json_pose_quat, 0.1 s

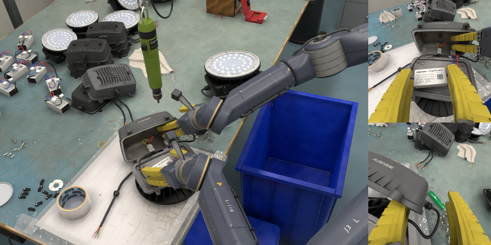R 744 216 73, 79 -10 -61, -8 -100 5, 79. L 647 386 91, 80 -17 -57, -21 -98 0, 77. Camera 80 889 964, 49 -53 -69, -78 -62 -8
{"right": {"position": [0.744, 0.216, 0.073], "rotation": [0.043, 0.896, -0.024, 0.442], "gripper": 0.079}, "left": {"position": [0.647, 0.386, 0.091], "rotation": [0.048, 0.882, -0.096, 0.459], "gripper": 0.077}}

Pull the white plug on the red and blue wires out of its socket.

{"right": {"position": [0.744, 0.216, 0.068], "rotation": [0.042, 0.895, -0.024, 0.443], "gripper": 0.078}, "left": {"position": [0.646, 0.386, 0.092], "gripper": 0.054}}
